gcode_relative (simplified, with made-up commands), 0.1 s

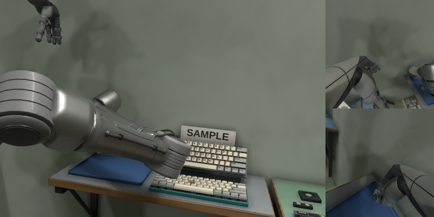R 696 -219 39, 0 0 -100, 96 28 0, 4, tips 16 36 134, 17 65 135, 7 47 76, -11 44 67. L 584 -67 441, 0 0 -100, -100 0 0, 104, tips 9 10 133, 25 -112 135, 6 -113 135, -11 -113 131. Base. Camera -398 -496 407, 98 4 -17, 5 -100 6

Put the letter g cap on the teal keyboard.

T1 G91 G1 X-1.7 Y-2.7 Z4.7 A0.0 B0.1 C1.5 S1.3
